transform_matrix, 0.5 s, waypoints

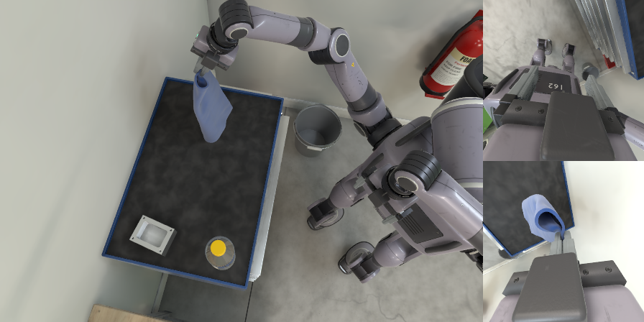R 451 -562 366, 32 -32 -89, 59 -67 45, 6. L 274 -55 293, 0 0 -100, 0 -100 0, 94. Camera 655 -55 1070, -20 -31 -93, -84 54 0
right matrix: 0.744 0.588 0.318 0.451 0.668 -0.670 -0.324 -0.562 0.023 0.454 -0.891 0.366; gripper: 0.006
left matrix: 1.000 0.000 0.000 0.274 0.000 -1.000 0.000 -0.055 0.000 0.000 -1.000 0.293; gripper: 0.094

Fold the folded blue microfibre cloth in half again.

right matrix: 0.738 0.494 0.460 0.504 0.674 -0.583 -0.454 -0.616 0.044 0.645 -0.763 0.340; gripper: 0.000
left matrix: 1.000 0.000 0.000 0.274 0.000 -1.000 -0.001 -0.055 0.000 0.001 -1.000 0.293
